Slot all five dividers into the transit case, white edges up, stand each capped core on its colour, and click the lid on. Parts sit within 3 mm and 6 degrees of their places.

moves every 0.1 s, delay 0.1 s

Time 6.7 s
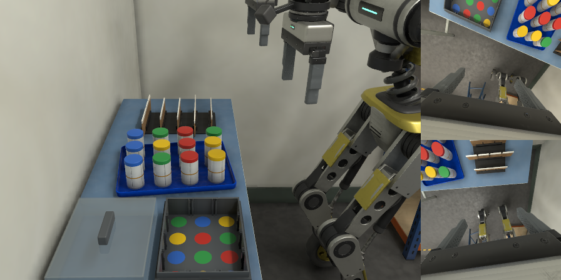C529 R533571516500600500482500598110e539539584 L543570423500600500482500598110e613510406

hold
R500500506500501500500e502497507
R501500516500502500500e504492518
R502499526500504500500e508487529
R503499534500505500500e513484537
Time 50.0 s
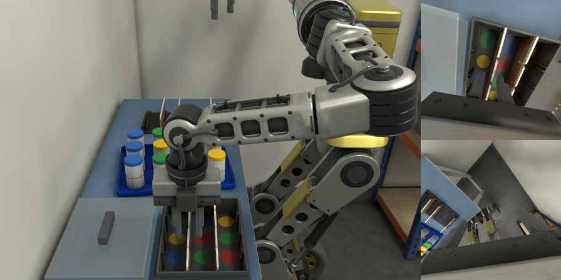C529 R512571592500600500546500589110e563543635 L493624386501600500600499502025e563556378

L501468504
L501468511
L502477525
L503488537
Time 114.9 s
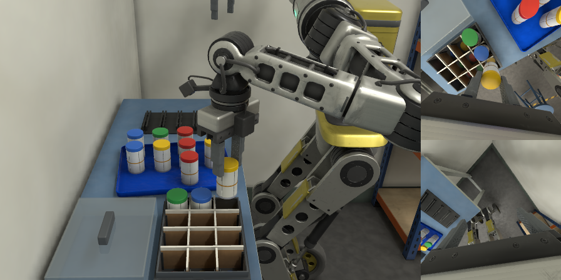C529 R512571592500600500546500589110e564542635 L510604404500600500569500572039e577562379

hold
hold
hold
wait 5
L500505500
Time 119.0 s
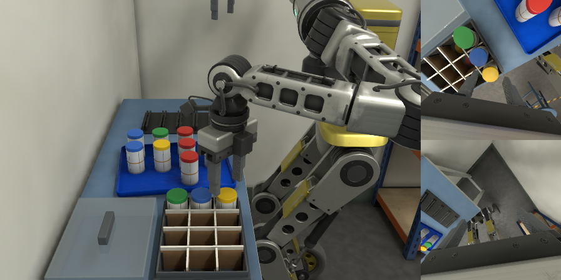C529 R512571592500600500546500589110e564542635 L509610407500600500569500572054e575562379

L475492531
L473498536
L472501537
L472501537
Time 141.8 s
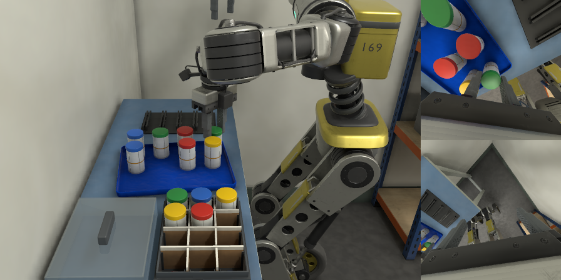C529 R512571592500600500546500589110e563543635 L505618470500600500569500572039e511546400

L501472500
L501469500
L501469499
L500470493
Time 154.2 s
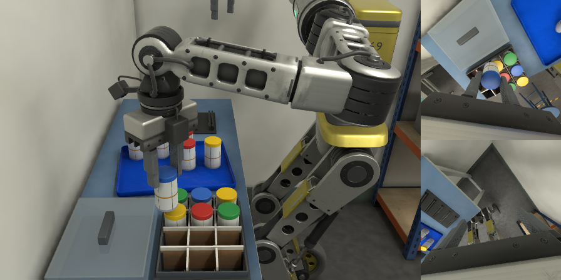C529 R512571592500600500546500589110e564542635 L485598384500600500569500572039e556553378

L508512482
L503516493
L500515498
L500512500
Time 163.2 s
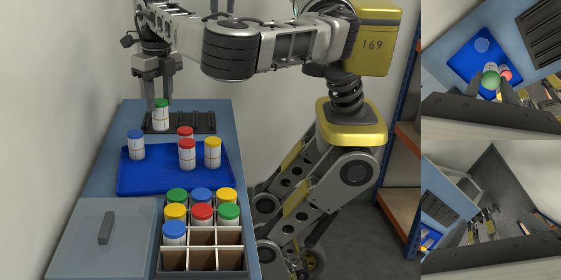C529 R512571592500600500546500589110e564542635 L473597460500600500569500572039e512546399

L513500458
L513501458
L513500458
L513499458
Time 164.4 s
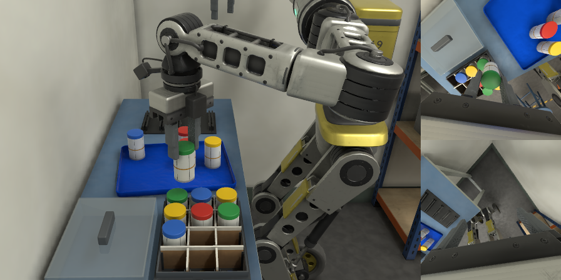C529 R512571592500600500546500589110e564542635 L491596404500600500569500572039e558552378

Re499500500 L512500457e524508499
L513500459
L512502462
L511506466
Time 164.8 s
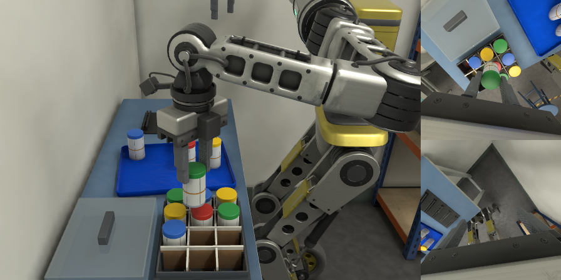C529 R512571592500600500546500589110e563542635 L497597386500600500569500572039e568554378

L506511479
L503517491
L501517498
L501514501
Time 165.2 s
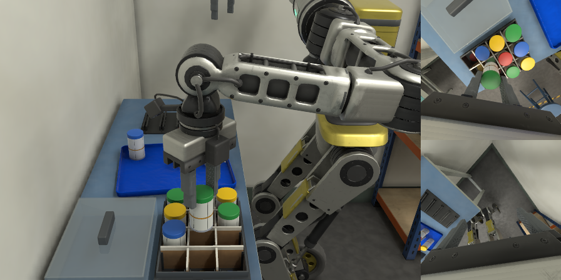C529 R512571592500600500546500589110e563542635 L499603380500600500569500572039e571554378

L501508501
hold
hold
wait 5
L500505500
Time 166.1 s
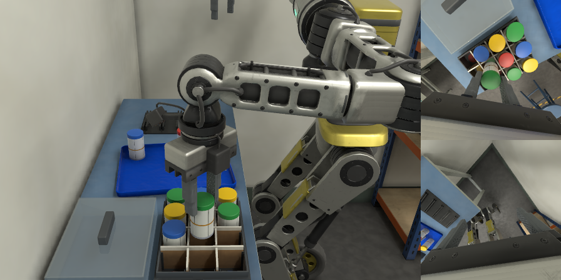C529 R512571592500600500546500589110e563542635 L499605380500600500569500572039e571554378

L500510500
L500513500
L500514500
L500514500
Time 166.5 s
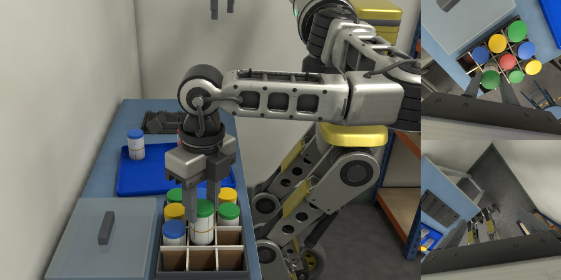C529 R512571592500600500546500589110e563542635 L499610380500600500569500572039e571554378

L500514500
L499514500
L500514499
L500512499
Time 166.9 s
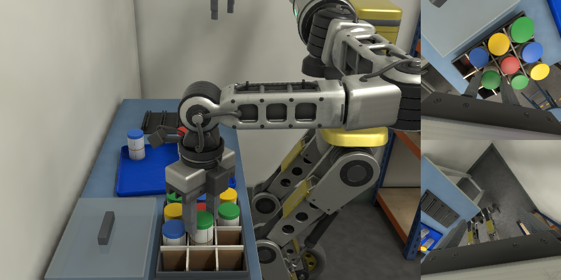C529 R512571592500600500546500589110e563542635 L499616380500600500569500572039e571554378

L500510500e500503500
Re501498500 L500508500
L500506500e500502500
L501504500
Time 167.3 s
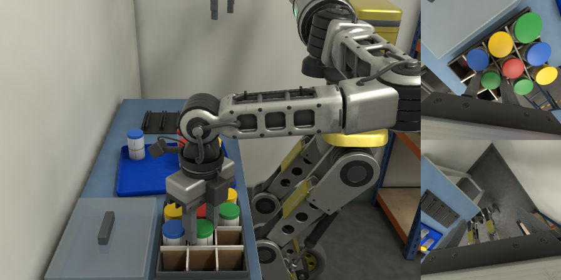C529 R512571592500600500546500589110e563542635 L499620380500600500569500572039e570554378

hold
hold
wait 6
L500502500500500500515
hold
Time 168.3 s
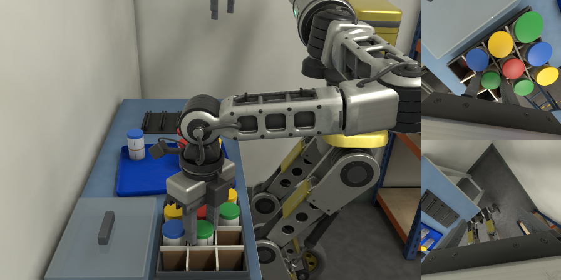C529 R512571592500600500546500589110e563543635 L499620380500600500569500572039e570555378

hold
hold
hold
L500499500
hold
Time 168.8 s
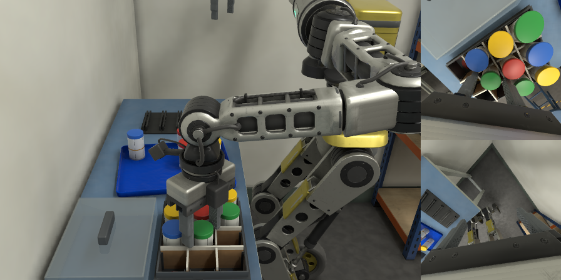C529 R512571592500600500546500589110e563543635 L499621380500600500569500572054e570555378

hold
hold
L500494500
L500486499
L500478500
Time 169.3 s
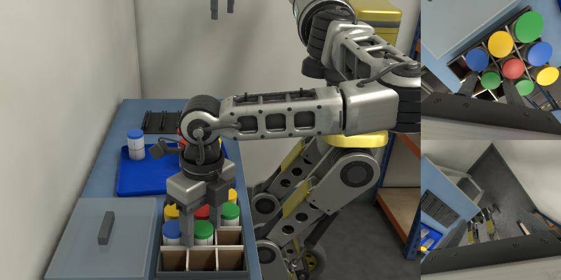C529 R512571592500600500546500589110e563543635 L499619380500600500569500572054e571555378

L500475504
L498480518
L496488533
L494495542
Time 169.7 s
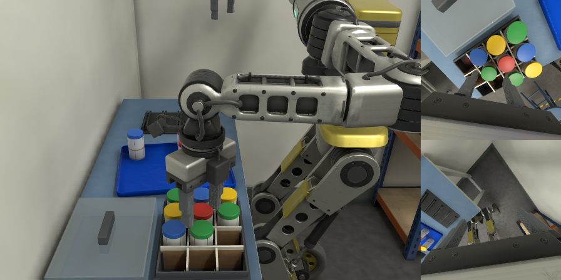C529 R512571592500600500546500589110e563543635 L498609385499600500569501572054e570554378

L493498544
L492499545
L492499546
L492500547
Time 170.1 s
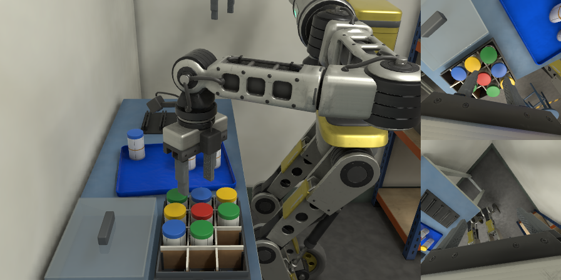C529 R512571592500600500546500589110e563543635 L495608404500600499569501572054e561553378

L493501547
L494501547
L495500548e464494508
L495499548
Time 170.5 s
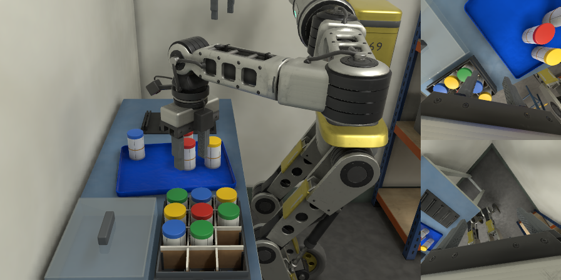C529 R512571592500600500546500589110e563542635 L492609425500600499569501572054e546552380

Re501500500 L494499547e460493514
L495500546
L495501543
L497510535
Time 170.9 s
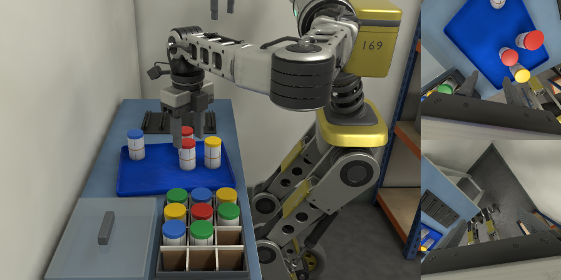C529 R512571592500600500546500589110e564542635 L490608446500600499569501572054e528549387

L496517524
L498520512501500500500
L499520504
L500517500
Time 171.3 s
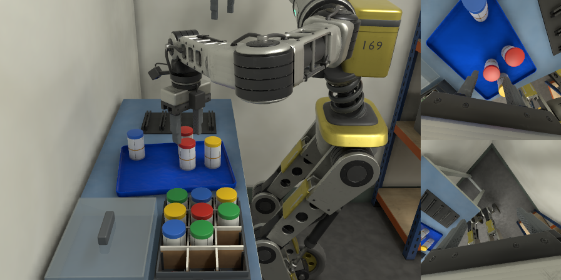C529 R512571592500600500546500589110e564542635 L489616455500600500569500572054e521551391

L500513499
L500507500
hold
hold
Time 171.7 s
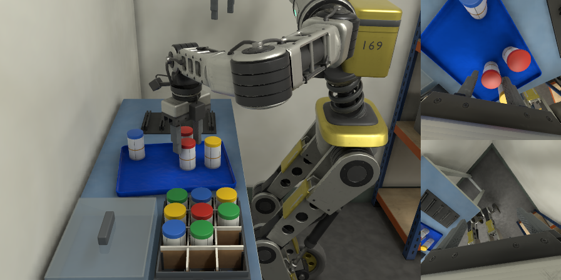C529 R512571592500600500546500589110e564542635 L489620455500600500569500572054e521553391

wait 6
L500501500500500500480
hold
hold
L500500500
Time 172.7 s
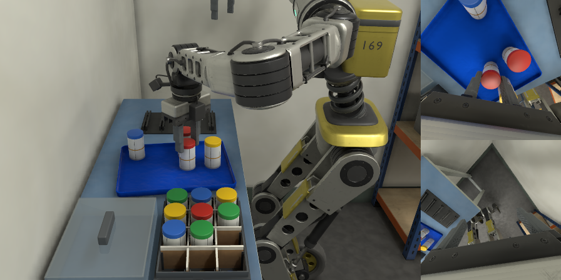C529 R512571592500600500546500589110e564542635 L489620455500600500569500572039e521553391

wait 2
L500493499
L499486499
L499478500
L500472501e501488500
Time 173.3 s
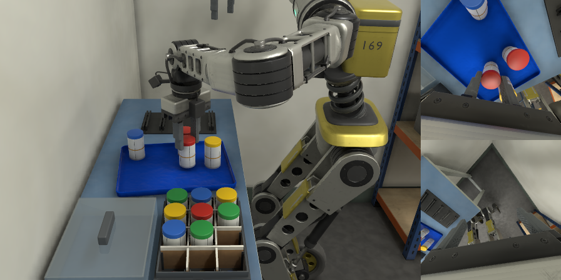C529 R512571592500600500546500589110e564542635 L488616454500600500569500572039e522551391

L500468501
L500468499
L501470493
L504473486
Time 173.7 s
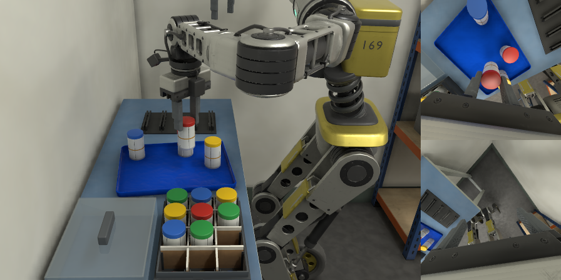C529 R512571592500600500546500589110e564542635 L488603454500600500569500572039e523546390

L508484474
L512495463
L513499458
L512499459
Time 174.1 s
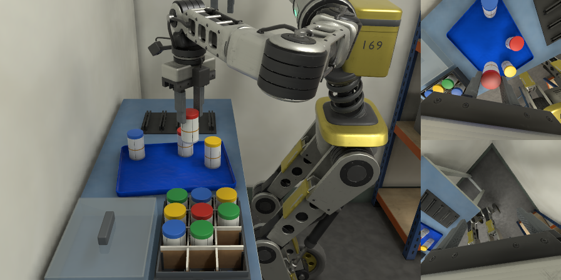C529 R512571592500600500546500589110e564542635 L492597441500600501569500572039e538548382

L512500459
L513500459
L513500459
L512501459
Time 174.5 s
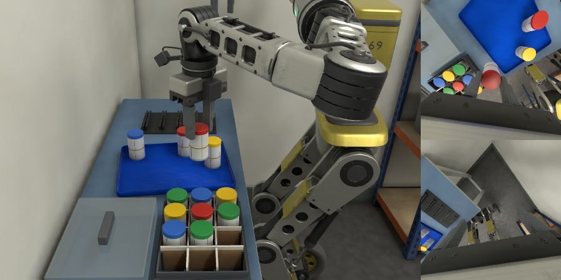C529 R512571592500600500546500589110e564542635 L498596423500600501569500572039e556552378

L512501459e534510499
L512500458
L512499458
L512499458
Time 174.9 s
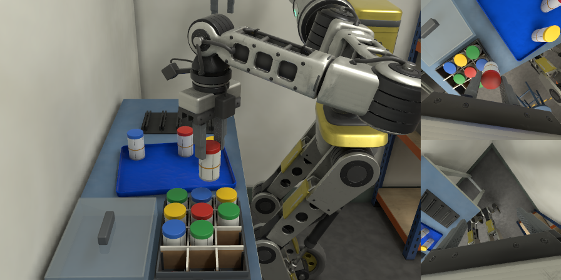C529 R512571592500600500546500589110e564542635 L503597405500600501569500572039e571556378

L512499458e523508503
L512500459
L511504463e517498503
L509507468
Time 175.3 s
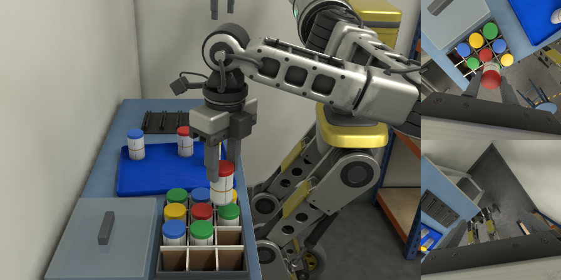C529 R512571592500600500546500589110e563543635 L509597387500600501569500572039e580557379

L505512480
L502517493
L500516500
L500512501
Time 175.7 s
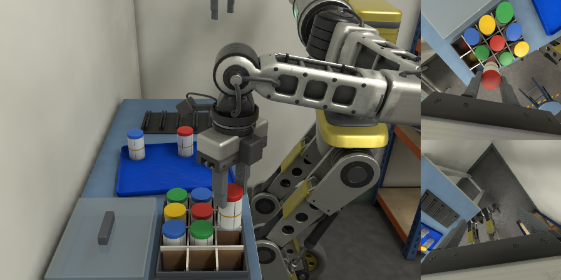C529 R512571592500600500546500589110e563543635 L511603380500600500569500572039e583557380

L501507500
hold
hold
hold
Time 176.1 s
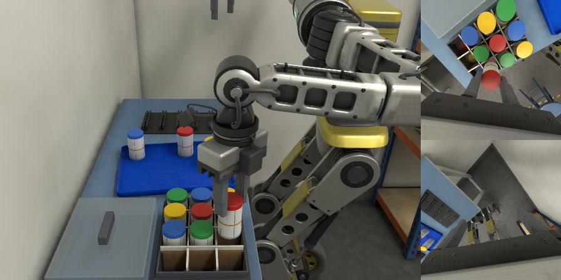C529 R512571592500600500546500589110e563543635 L511605380500600500569500572039e583557380

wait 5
L500504500
L501509500
L501512500
L501513501
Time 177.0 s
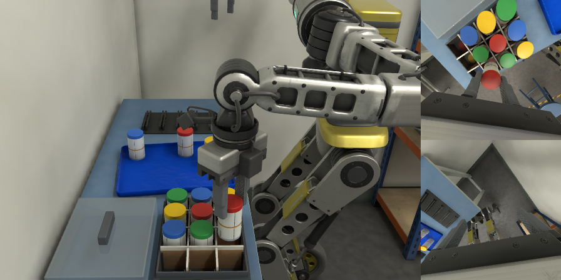C529 R512571592500600500546500589110e563543635 L511608380500600500569500572039e583556380

L500515501
L500515500
L500515500
L500514500
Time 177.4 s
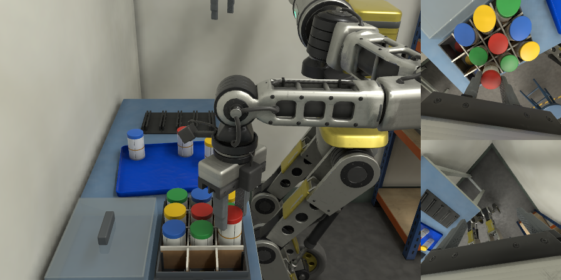C529 R512571592500600500546500589110e563543635 L511614380500600500569500572039e583556380

L499512500
L500510500
L500508500
L500507500
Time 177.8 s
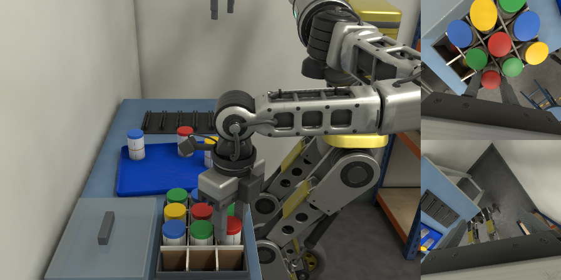C529 R512571592500600500546500589110e563543635 L511619380500600500569500572039e583556380

hold
hold
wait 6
L500501500500500500515
hold
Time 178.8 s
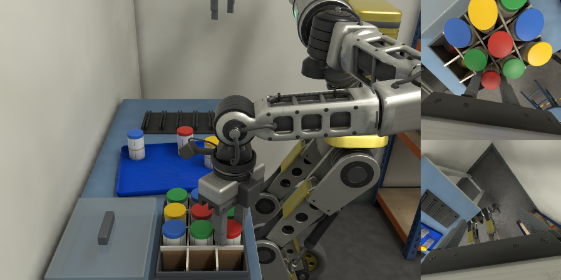C529 R512571592500600500546500589110e563543635 L511620380500600500569500572039e583556380

hold
hold
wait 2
L500492500e501504501
Re500500500 L500484501
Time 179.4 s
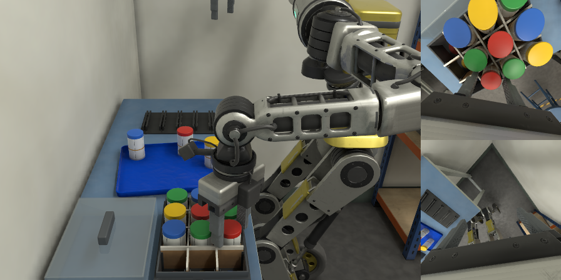C529 R512571592500600500546500589110e564542635 L511620380500600500569500572054e583556380

L499477502e501501500
L498474505
L494479520
L490489536
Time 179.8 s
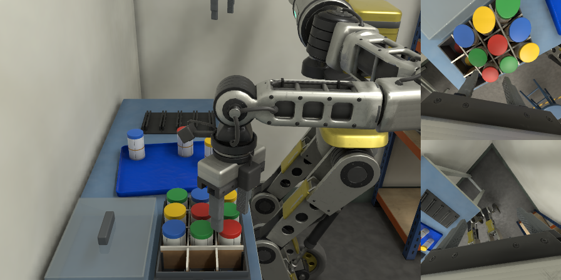C529 R512571592500600500546500589110e563543635 L510610382500600500569500572054e582556380

L488496545
L487499548
L487499548
L487500548
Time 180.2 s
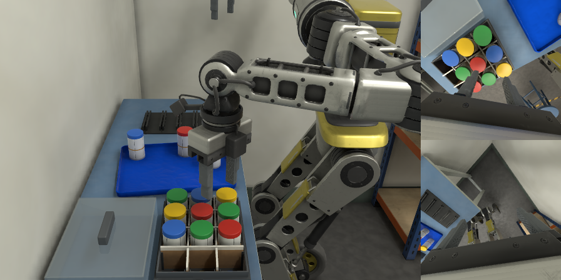C529 R512571592500600500546500589110e563543635 L505608402500600500569501572054e571554378

L487501549
L487501550
L487501549
L486501547
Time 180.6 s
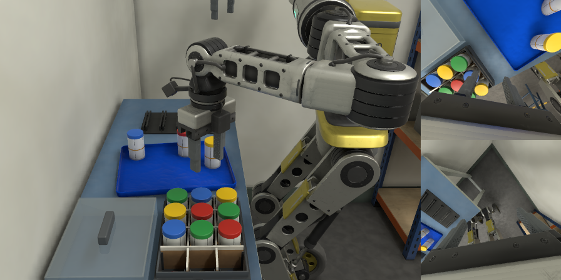C529 R512571592500600500546500589110e563543635 L499609423500600500569500572054e553553378

L486500547
Re500501500 L486499547e450494517
L487500547
L487500547
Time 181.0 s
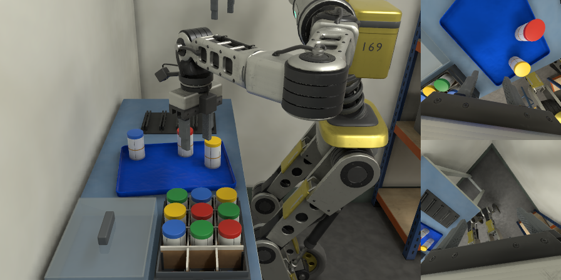C529 R512571592500600500546500589110e563543635 L493609444500600499569501572054e530551386

L488500548
L488501546
L489507538
L492514528e477501522
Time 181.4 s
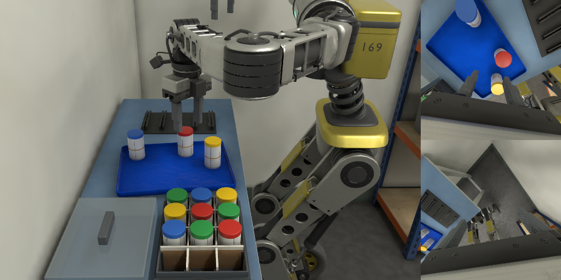C529 R512571592500600500546500589110e563543635 L488609464500600500569500572054e512550399

L496518515
L499519505
L500518500
L500514499
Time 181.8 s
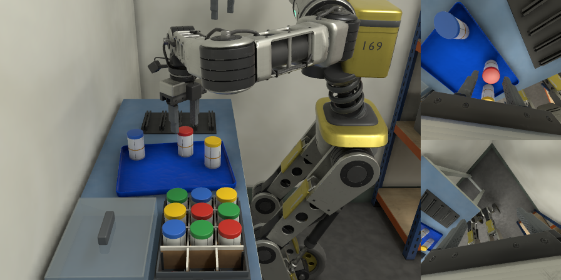C529 R512571592500600500546500589110e563542635 L486617470500600500569500572054e509553402

L500508499
hold
hold
L500500500
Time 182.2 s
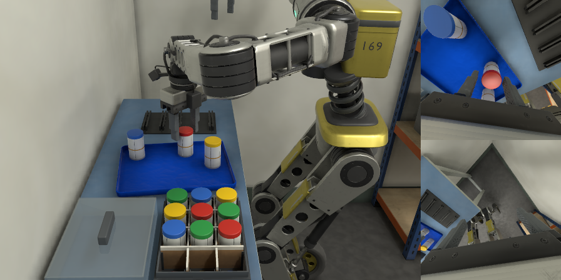C529 R512571592500600500546500589110e563542635 L486620470500600500569500572054e509554402

hold
hold
hold
hold
hold
L500500500500500500480
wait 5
L500493500
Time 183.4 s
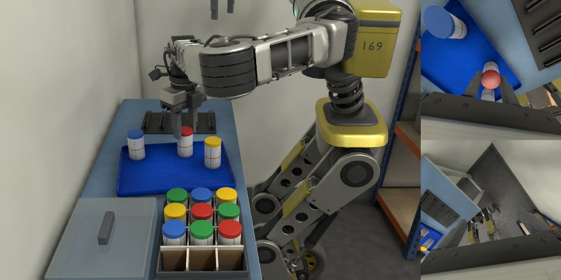C529 R512571592500600500546500589110e563542635 L486620470500600500569500572039e509554402

L500485500
L500476500
L500471501
L500468501
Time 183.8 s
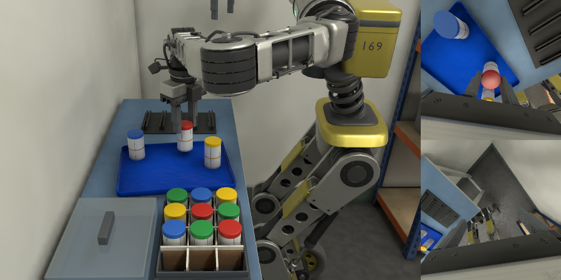C529 R512571592500600500546500589110e563542635 L486612470500600500569500572039e509550402

L500468499
L500471490
L499476480
L500486468e524495478
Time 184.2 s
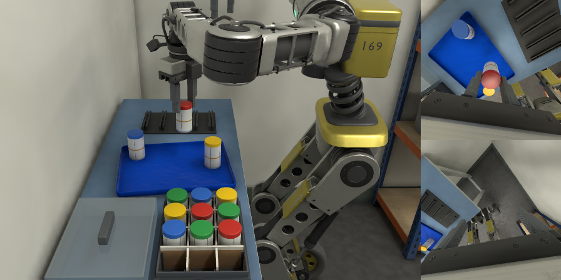C529 R512571592500600500546500589110e563542635 L486599467500600500569500572039e513546399

L501497459
L501501455
L501500455
L501499455
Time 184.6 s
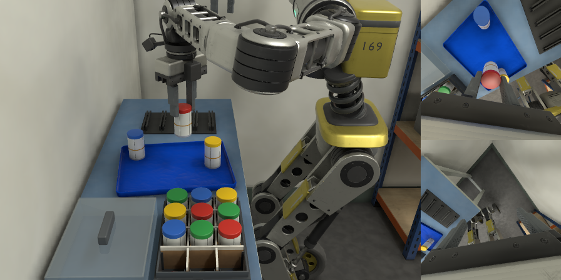C529 R512571592500600500546500589110e563543635 L487597449500600501569500572039e527548387

L501500455
L501501455
L501501455
L500501455
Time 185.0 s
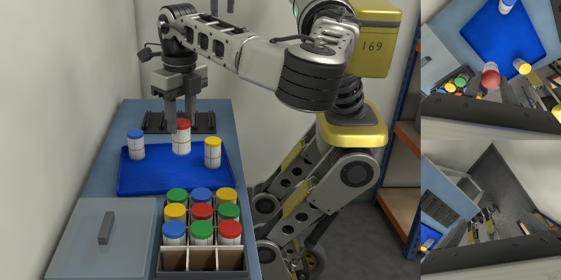C529 R512571592500600500546500589110e563543635 L487597430500600500569500572039e542550381

L500500455
L500500456
L500500457
L500499456
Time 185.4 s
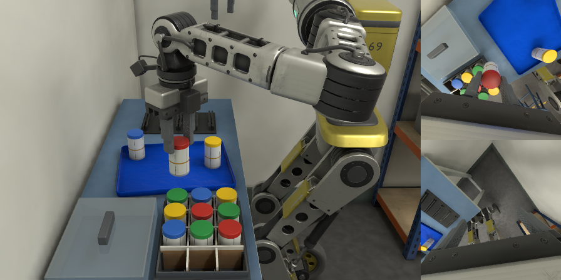C529 R512571592500600500546500589110e563543635 L487597410500600500569500572039e553552378

L500499455e514505498
L500500455
L499499455
L499499455
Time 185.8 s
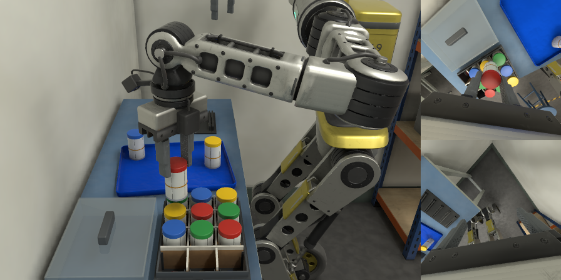C529 R512571592500600500546500589110e563543634 L487597390500600501569500572039e558553378

L499500456
L499502460
L499505465
L500511478
